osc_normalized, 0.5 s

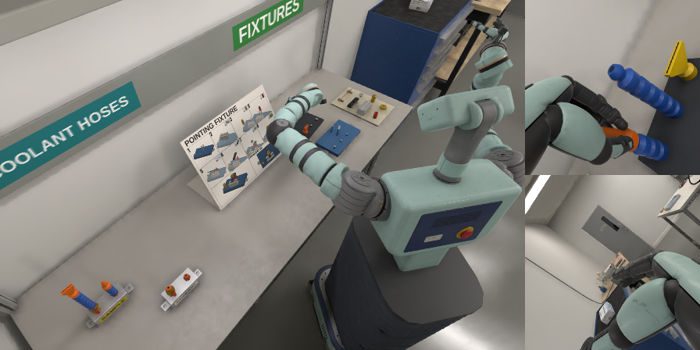R 501 -331 516, 98 8 17, 10 -99 -8, 81, tips 13 -10 103, 18 89 104, 3 90 105. L 673 242 86, 5 11 -99, -95 -30 -8, 7, tips 13 -29 104, 18 -48 105, 3 -49 105. Base. Camera -358 578 982, 61 -12 -78, -19 -98 0

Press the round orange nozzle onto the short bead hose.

[-0.004, -0.003, 0.001, 0.000, 0.000, 0.000, -1.00, 0.000, 0.000, 0.000, 0.000, 0.000, 0.000, 0.000, 0.000, 0.000, -0.002, -0.002, -0.049, -0.006, 0.006, 0.013, 1.00, -0.002, -0.013, -0.002, 0.000, 0.000, 0.000, 0.003, 0.015, -0.003, 0.000, 0.000, 0.000]
